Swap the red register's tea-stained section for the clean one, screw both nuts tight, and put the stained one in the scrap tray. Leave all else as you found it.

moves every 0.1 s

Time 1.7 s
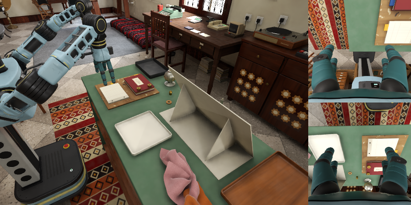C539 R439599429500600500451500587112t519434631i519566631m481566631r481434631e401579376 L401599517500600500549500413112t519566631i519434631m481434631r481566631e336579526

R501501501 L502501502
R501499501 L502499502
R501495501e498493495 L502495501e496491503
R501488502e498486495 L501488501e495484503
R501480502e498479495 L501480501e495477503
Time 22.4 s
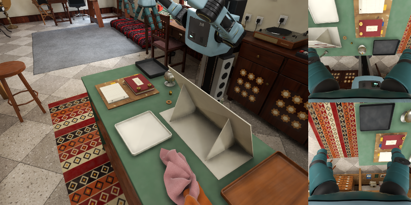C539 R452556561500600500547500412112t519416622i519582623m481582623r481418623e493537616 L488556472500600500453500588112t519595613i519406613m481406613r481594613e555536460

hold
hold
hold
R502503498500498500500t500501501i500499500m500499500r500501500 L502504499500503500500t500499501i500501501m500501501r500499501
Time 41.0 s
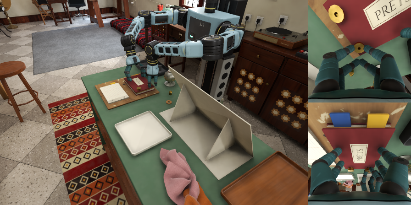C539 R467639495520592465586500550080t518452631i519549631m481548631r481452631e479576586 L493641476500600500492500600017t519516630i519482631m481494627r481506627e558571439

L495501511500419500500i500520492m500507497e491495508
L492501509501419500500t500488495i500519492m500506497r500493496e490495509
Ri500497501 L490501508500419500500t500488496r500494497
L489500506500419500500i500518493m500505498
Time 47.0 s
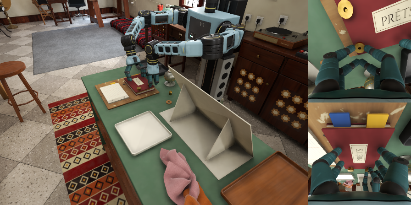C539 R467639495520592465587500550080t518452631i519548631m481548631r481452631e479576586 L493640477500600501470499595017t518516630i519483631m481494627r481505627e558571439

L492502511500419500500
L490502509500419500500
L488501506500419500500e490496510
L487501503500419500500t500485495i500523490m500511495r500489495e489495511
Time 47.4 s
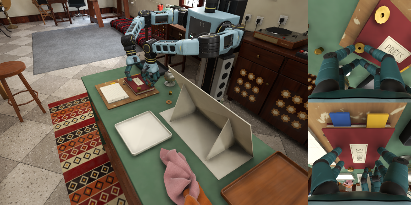C539 R467639495520592465586501550080t519452632i519548631m481548631r481452631e478576586 L490640481500600500407500537017t518516630i519483631m481494627r481505627e554570442

Rt500503500 L487501501500419500500
L487501498500419500500t500486495m500510495r500490495
L488501496501419500500t500487495i500521491m500509496r500491496
L490501493500419500500t500489496i500519492m500507497r500493497
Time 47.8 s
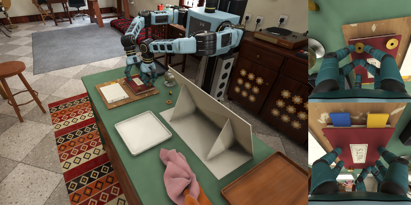C539 R467639495520592465587500550080t518452631i519548631m481548631r481452631e479576586 L486640480500600500413500451017t518516631i519483631m481494627r481505627e552569445

L492502491500419500500i500518493m500505497r500495497
Rt501503500 L494502490500419500500t501490497i500517494m500504498r500496498
L497502489500419500500i500516494
L500503488500419500500t500493498i500512496m500503499r500497499e503494498
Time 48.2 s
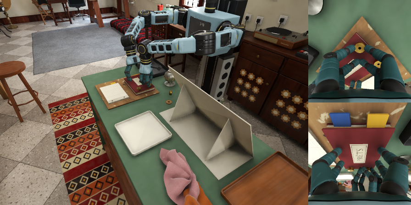C539 R467639495520592465586500550080t519452631i519548631m481548631r481452631e478576586 L483640477500600500483500401018t519517631i519483631m481494628r481506627e551569445

L503503488500419500500t500497499i500504499m500501500r500499500e504492497
L505502489500427500500t499500500i500498500m500499500r500501500
L503502495500468500500t500502500i500496500m500497500r500503500
L500502502500516500500t500504500i500494500m500495500r500505500
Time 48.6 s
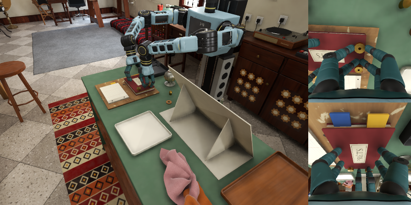C539 R467639495520592465586500550080t519452631i519548631m481548631r481452631e479576586 L484640473500600500556500417021t518519631i519481631m481492628r481507628e553567444

L498501508500553501500t500508500i500492500m500488502r500513502
L498501512500571501500t500506500i500495500m500487503r500514503
Rt500503501 L500501513500578500500t500503500i500498500m500488503
L502501512499580500500r500508502
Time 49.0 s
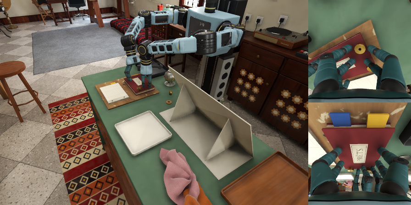C539 R467639495520592465586500550080t519452631i519548631m481548631r481452631e479576586 L484640477499600500494500400034t518525631i519475631m481480630r481520630e552568445

L505501511499581500500
Ri500494501 L508501510500581500500m500498500
Rt501503501 L510501509500581500500m500498500
L512501507500581500500r500501500e505499495
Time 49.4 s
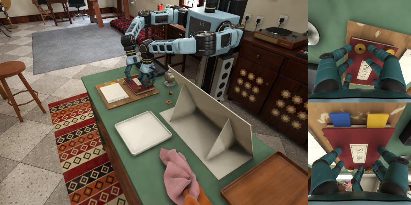C539 R467639495520592465587500550080t518452631i519548631m481548631r481452631e479576586 L486640480500600500419500442034t518525631i519475631m481476631r481524631e552570444

L513500504500581500500
L513500501500581500500
L512500498500581500500
L511501495500581500500
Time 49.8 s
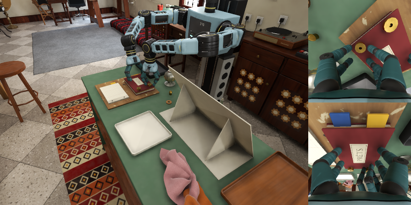C539 R467639495520592465586500550080t519452631i519548631m481548631r481452631e478576586 L490640481500600500404500527034t518525631i519475631m481475631r481524631e554570442

L509501493500580500500
L508502491500580500500
L506502489500581500500e507500494
L504502488500581500500
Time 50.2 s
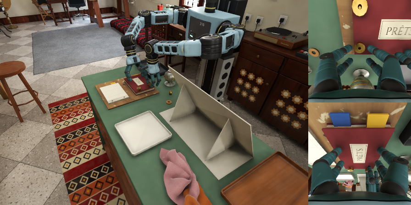C539 R467639495520592465586500550080t519452631i519548631m481548631r481452631e478576586 L493640478500600500460500592034t518525631i519475631m481475631r481525631e557571439

L501502488500581500500
L499502488500581500500
Rt500503500 L496502488500581500500
L493502489500581500500
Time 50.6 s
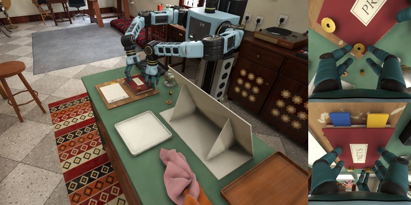C539 R467639495520592465586500550080t519452631i519548631m481548631r481452631e478576586 L493640474500600500546500589034t518525631i519475631m481475631r481525631e559572438

L491501491500581500500
L490501493500581500500t501494500i500505500m500505500r500494500e495501504
Ri500494502 L489501496500581501500e492500506
Rt501503500 L489501499500577501500t500494500i500505500m500505500
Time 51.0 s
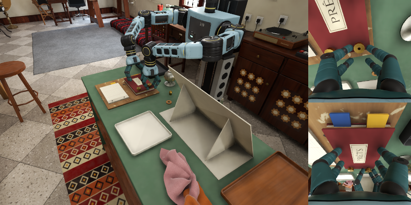C539 R467639495520592465587500550080t518452631i519548631m481548631r481452631e479576586 L489640471500600500598500520027t519521631i519478631m481478631r481521631e558573439

L491501500500556501500t500494500i500505500m500505500r500494500
Ri500494501 L495501501499532500500i500501500m500505500
L498501500499514500500t500498499i500503499m500503499r500497499
Lt500492496i500513495m500511495r500489495
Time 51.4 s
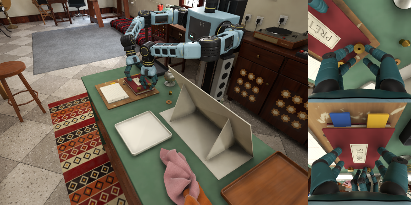C539 R467639495520592466586500550080t519452631i519548632m481548631r481452631e479576586 L487640471500600500596500472021t519517632i519480631m481483631r481516631e556573440

L500501500t500486493i500523490m500519491r500480490
Lt500484493i500526488m500522489r500478489
L501500500500496500500t500486494i500525489m500515493r500485493
Ri500494500 L504500500500475500500t500487495i500523491m500509496r500491496
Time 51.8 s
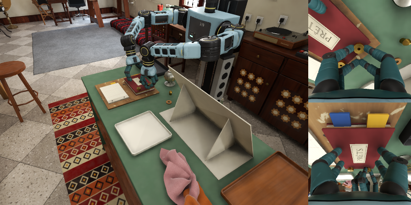C539 R467639495520592466586500550080t519452631i519548632m481548631r481452631e479576586 L487641471500600500596500471017t519515630i519482631m481494626r481505626e556573440

Rt500503501 L508500501501451500500t500488496i500520492m500507497r500493497
L510500502501433500500t500489497i500519493m500506498r500494498
L511500503501424500500t500490496i500518493m500505498r500495498
L511501505500421500500t500490496i500517494e504494497
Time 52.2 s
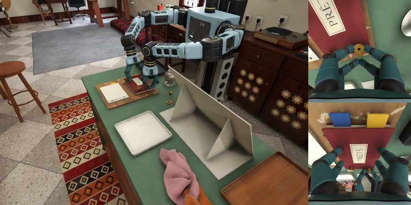C539 R467639495520592465587500550080t519452631i519548631m481548631r481452631e479576586 L490640471500600500595500531018t518516631i519482631m481493627r481505627e558573439

L510501507500419500500t500490496m500504498r500496498
Rt501503501 L508501509500419500500i500516494
L505501511501419500500
L502501512501419500500
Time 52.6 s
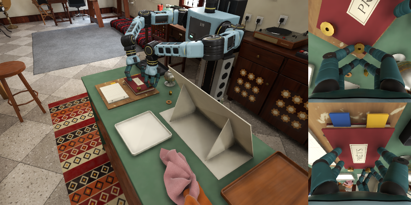C539 R467639495520592465587500550080t519452631i519548631m481548631r481452631e479576586 L493641474500600500536500593018t518516631i519482631m481493627r481505627e559571438

L500501512501419500500t500490497i500515495m500504499r500497499
Ri500495501 L497502512500418499500e492497507
L495502511500418499500e490495509
L492502510500419500500
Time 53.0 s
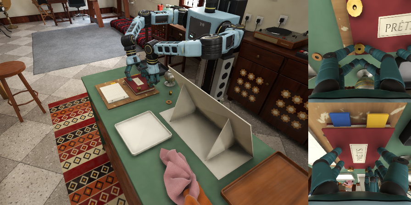C539 R467639495520592465586501550080t519452631i519548631m481548631r481452631e479576586 L493640478500600500450500586018t518517631i519482631m481493628r481506628e557571440

L491502508500419500500
L490501505500419500500
L489501503501419500500
Rt500503500 L488501500500419500500
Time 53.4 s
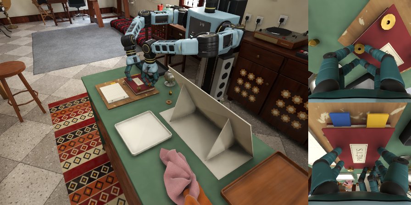C539 R467639495520592465586501550080t519452631i519548631m481548631r481452631e478576586 L489640481500600500401500515018t518517631i519482631m481493628r481506628e554570443

L488501498500419500500t500491497i500513495m500502499r500497499
L489501494500419500500e495496506
L491502492500419500500e496495505
L492502490500419500500t500490496i500514495m500503498r500497498
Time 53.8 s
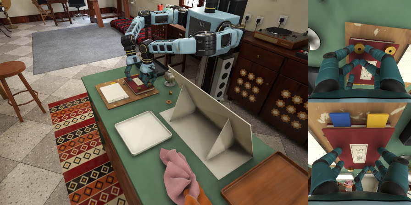C539 R467639495520592465587500550080t518452631i519548631m481548631r481452631e478576586 L485640480500600500426500433018t518517631i519482631m481493628r481506628e552569445

L494501488500419500500
Ri500495502 L497501488500419500500
L500501488500419500500
L503500488500419500500
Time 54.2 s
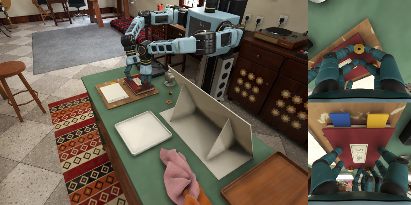C539 R467639495520592465587500550080t518452631i519548631m481548631r481452631e479576586 L484640476500600500506500400018t518516631i519482631m481493627r481506627e552568445

L505499489500423500500
Rt501503500 L504497492500444500500
Ri500494501 L503497495500468500500
L501497498500486500500
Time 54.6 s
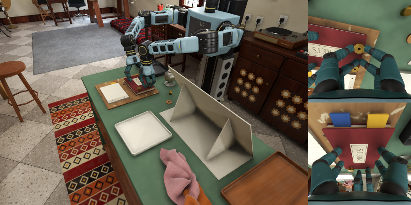C539 R467639495520592466586500550080t519452631i519548632m481548631r481452631e479576586 L485640472500600500567500426018t518516631i519482631m481493627r481506627e553567443

Rt501502501i500494500 L501497500
hold
Li499515494
L500500500
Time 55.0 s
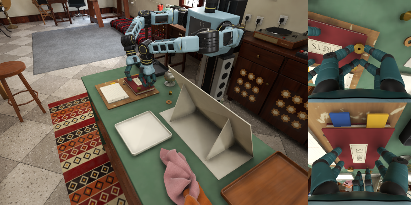C539 R467639495520592465586500550080t519452631i519548631m481548631r481452631e479576586 L485639472500600500570500429018t518516631i519482631m481493627r481506627e554567443

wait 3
Ri500495501
L499501500
Rt500503500
hold
hold
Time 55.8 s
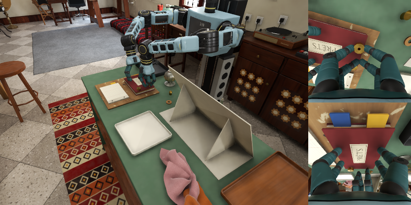C539 R467639495520592465586500550080t519452631i519548631m481548631r481452631e479576586 L485638472500600500570500429018t518516631i519482631m481493627r481506627e554567443

hold
L511499500500522500500e507496494
L522497500500545500500e515495487
L532494499500563500500t501491497i499516494e523494481
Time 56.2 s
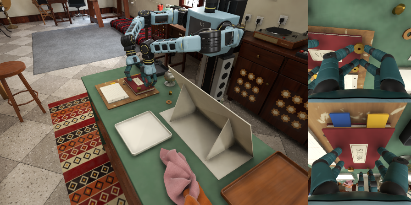C539 R467639495520592465587500550080t518452631i519548631m481548631r481452631e478576586 L488638472499600500548500413018t518516630i519482631m481493627r481506627e555566442

L537492497500570500500e527495479
Rt501502501 L540491492500573500500i499515494e531495478
L542491486500574499500i499515494e536496477
L544490481500574499500e540498477
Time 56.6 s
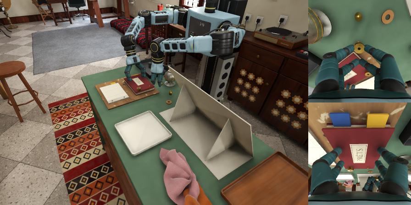C539 R467639495520592465586500550080t519452631i519548631m481548631r481452631e478576586 L501635470499600500471500404018t519516631i519482631m481493627r481506627e565564434

L545490479500574499500e544498478
L548491481500574499500
L551496485500574499500
L554505496499574499500
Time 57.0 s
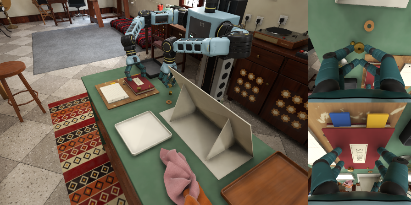C539 R467639495520592465586500550080t519452631i519548631m481548631r481452631e478576586 L517632464499600501411499455018t519516631i519482631m481493627r481506627e580564427

Rt500502500 L556515506499573500500
L555527517499571499500e533512492
Ri500496500 L551536523500566499500e524513495
L542539519500558499500e517513497
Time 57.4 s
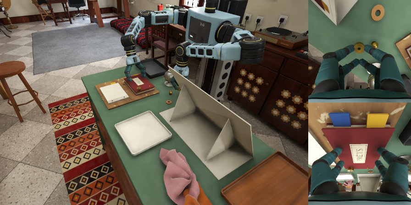C539 R467639495520592465586500550080t519452631i519548631m481548631r481452631e479576586 L534640468499600500404499529018t519516631i519482631m481493627r481506627e592568424

L533536511500547499500
L523528504500534499500
Ri500496501 L515520501500523500500
L508513501501513500500
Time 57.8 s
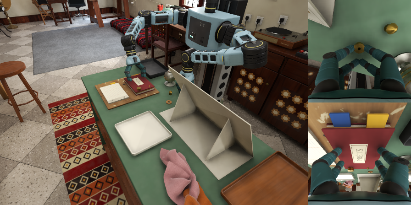C539 R467639495520592465587500550080t518452631i519548631m481548631r481452631e479576586 L541649470500600500422500563018t519516631i519482631m481493627r481506627e597572423

L503508500500507500500
L501504500
hold
hold
L500502501500499500500t500493498i500512496
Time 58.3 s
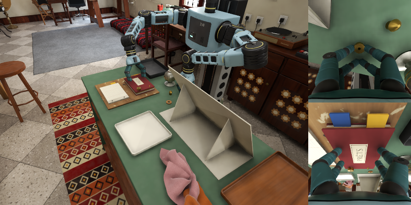C539 R467639495520592465587500550080t518452631i519548631m481548631r481452631e479576586 L542650470500600500425500566018t519516631i519482631m481493627r481506627e597573423

L499501501500497500500t500498500i500504499m500501500r500499500
Ri500496502 Lt500501500i500499500m500499500r500501500
L500498500t500503500i500497500m500497500r500503500
Rt501502501 L500489500t500505500i500495500m500495500r500505500
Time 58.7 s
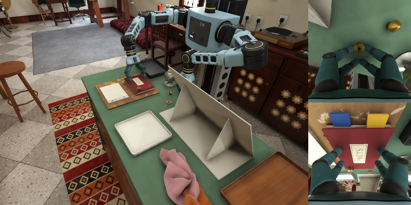C539 R467639495520592465587500550080t518452631i519548631m481548631r481452631e479576586 L542650470500600500423500564021t519518631i519480631m481492627r481507627e597573423

L498479500500503500500t500501500i500499500m500495501r500506501
L487469498500518500500t500505500i500495500m500490502r500511502
L473463496500535500500i500498500m500489503r500512503
Ri500496500 L457462490500553500500m500490503r500511503e474480505
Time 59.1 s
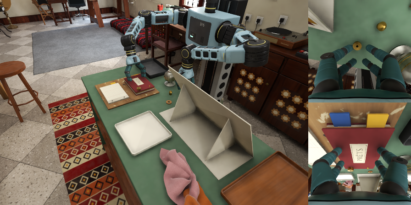C539 R467639495520592466586500550080t519452631i519548632m481548631r481452631e479576586 L538641469499600500434500575030t519523631i519476631m481483629r481516629e597570423

L447465486500565500500i500499500m500493502e467479507
L439475482500572500500m500496501r500504501
Rt500501500 L436486481500575500500r500503500
L433495486500576500500t499500500m500498500r500502500
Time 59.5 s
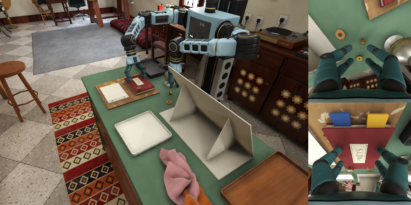C539 R467639495520592465586500550080t519452631i519548631m481548631r481452631e479576586 L520632464501600500502500600032t519524631i519476631m481477631r481523631e585565426

L430500492500576501500
L427503497500576501500
L424505499500576502500e442506531
L421508500500576502500
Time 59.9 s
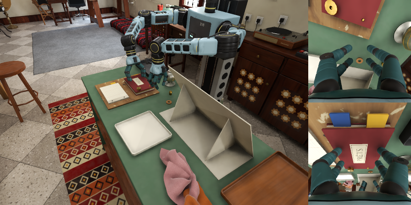C539 R467639495520592465587500550080t518452631i519548631m481548631r481452631e479576586 L497632461502600501575498566032t518524631i519475631m481475631r481524631e567566433

L422511500500572502500
L437511501499556502500
L456510502499538502500
L475508501499522502500
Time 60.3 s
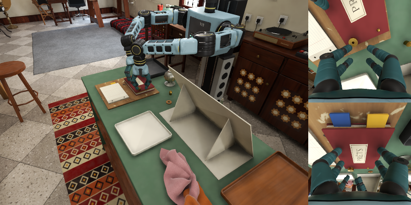C539 R467639495520592465587500550080t518452631i519548631m481548631r481452631e478576586 L476634461501600501600499505032t518524631i519475631m481475631r481524631e550571446

L487506501499512502500
L494504500
hold
Ri500497501
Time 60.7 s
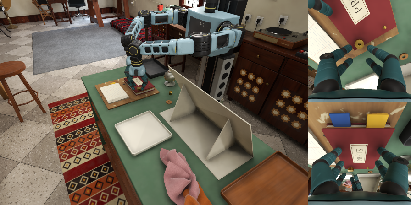C539 R467639495520592465587500550080t518452631i519548631m481548631r481452631e478576586 L472635462500600500600500495032t518524631i519475631m481475631r481524631e548572449

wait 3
Rt501501500
hold
hold
L500506500
L500511501
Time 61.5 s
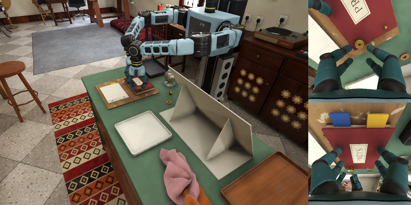C539 R467639495520592465586500550080t519452631i519548631m481548631r481452631e478576586 L472636462500600500600500495032t518524631i519475631m481475631r481524631e548572449

L500514501
Rt501501501 L500514501t500495500i500505500m500505500r500496500
L500512501m500510500
L501510501t500495500i500505500m500505500r500496500
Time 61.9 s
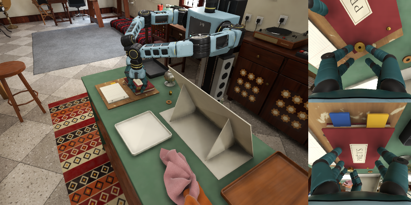C539 R467639495520592465586500550080t519452631i519548631m481548631r481452631e478576586 L472640462500600500600500495025t518520631i519479631m481481631r481522631e547574449

Lt500495500i500505500m500505500r500496500
Lt500495500i500505500m500503500r500496500
Lt501500500i500501500r500496500
Ri500498501 Lt500499500i500502500m500501500r500499500
Lt500492497i500512496m500510497r500491497
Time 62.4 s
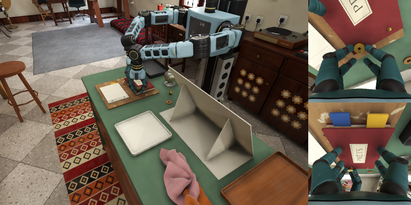C539 R467639495520592465586500550080t519452631i519548631m481548631r481452631e478576586 L473641462500600500600500495022t519518631i519480632m481484631r481517631e547575449

Lt500485494i500522490m500519491r500482492
L500501500500499500500t500481492i500528486m500525487r500476488
Rt500501500 L501501500500493500500m500518490
L502501501500485500500t500481492i500528486r500485492
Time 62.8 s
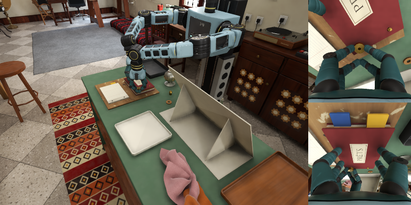C539 R467639495520592465586500550080t519452631i519548631m481548631r481452631e478576586 L473641462500600500600500497017t519516631i519483631m481496626r481507627e547575449

L505501501500472500500i500528487r500486493
L507501501500459500500
L509501503500444500500
L510501504500432500500
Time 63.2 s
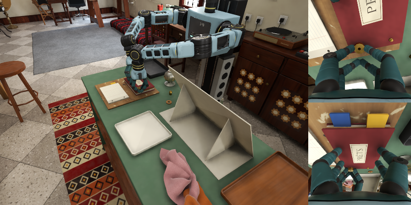C539 R467639495520592465586500550080t518452631i519548631m481548631r481452631e479576586 L474641462500600500594501535017t518516631i519483631m481496626r481507627e549574448

L510501507500424500500t500483493i500526488m500512494r500488494
L509501509501420500500t500484494i500525489m500511495r500489495e503491497
L507501511501419500500t500485494i500524489m500510495r500490495
L504500512501419500500i500523490m500509495
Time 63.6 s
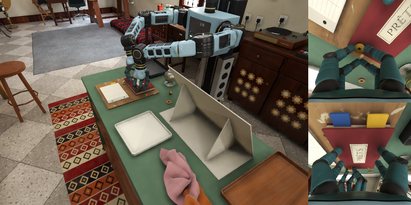C539 R467639495520592465587500550080t518452631i519548631m481548631r481452631e479576586 L477641465499600500536500593017t518516631i519483631m481496627r481507627e550572446

Ri500498500 L501500512501418499500t500486495i500522491m500508496r500491496
L499501513501418499500i500521491r500492496
Rt501501500 L496501512500418499500t500487495m500507497r500492497
L493502510500419500500i500519492m500506497r500493497
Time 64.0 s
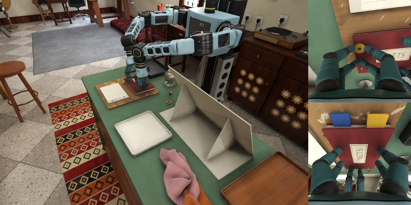C539 R467639495520592465587500550080t518452631i519548631m481548631r481452631e478576586 L477641469500600501449500586017t518516631i519483631m481495627r481507627e549571448

L491502508500419500500t500487495r500494497
L489501506500418500500t500488495i500518493m500505497
L489501503500418500500t500488496i500517494m500505498r500495498
Ri500498501 L488501501500418500500
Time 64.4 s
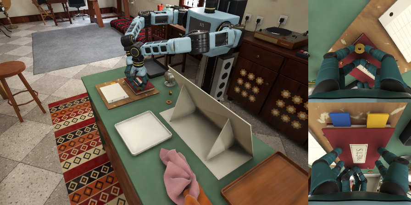C539 R467639495520592465586500550080t519452631i519548631m481548631r481452631e478576586 L474641472500600500401500514018t518517631i519483631m481495627r481507627e546570452

L489501499500418500500t500487495i500518493m500506497r500494497e490498514
L489501497500418500500e491498514
L491501493500419500500e492498512
L493501491500419500500t501488496i500516494m500505498r500495498
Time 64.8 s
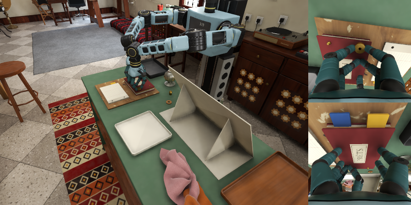C539 R467639495520592465586500550080t519452631i519548631m481548631r481452631e478576586 L470641471500600500427500432017t518517631i519484631m481495627r481507627e543570456

L495501489500419500500
L497501488500418500500
Rt500500501 L500501487500418500500
L503501488500418500500t500491497i500512495m500503498r500496498
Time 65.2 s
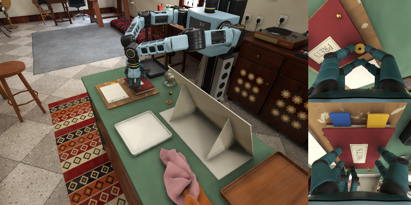C539 R467639495520592465586500550080t519452631i519548631m481548631r481452631e478576586 L468641467500600500507500400018t519517631i519483631m481495627r481507628e543570457

L505501489500418500500t500497499i500504498m500501499r500499499
L506501491500427500500t500501500i500499500m500499500r500501500
Ri500498501 L503501496500468500500t500503500i500497500m500497500r500503500
L498501502500516500500t500505500i500495500m500495500r500505500
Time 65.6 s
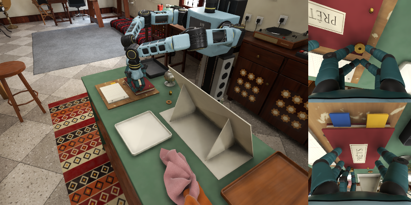C539 R467639495520592465587500550080t518452631i519548631m481548631r481452631e478576586 L469641463500600500574500433021t518519631i519481631m481494627r481509628e544568455

L496501507500553500500t500508500i500492500m500486502r500512502
L496501511500571500500t500505500i500495500m500485503r500512503
L498501512500578500500t500502500m500487503r500511503
Rt501500500 L500501512500580500500m500492502
